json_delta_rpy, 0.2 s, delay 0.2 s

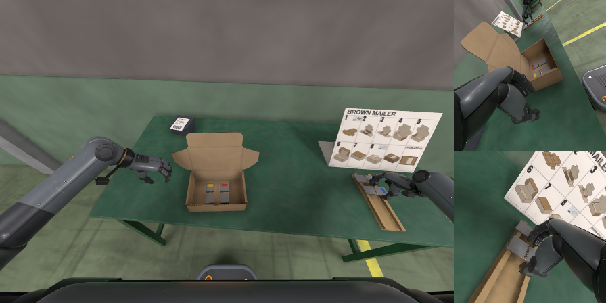R 446 -681 42, -1 0 -100, 100 -8 -1, 52, tips 16 12 124, 27 81 125, 6 81 125, -13 40 67. L 439 269 144, 0 0 -100, -28 96 0, 40, tips 16 -18 124, 26 -75 125, 6 -75 124, -15 -75 121. Base. Head 0 49. Camera 128 -1 667, 66 0 -75, 0 -100 0

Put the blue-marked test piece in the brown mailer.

{"right": {"position": {"x": -1.1, "y": 0.1, "z": -2.3}, "grip": 0.55}}
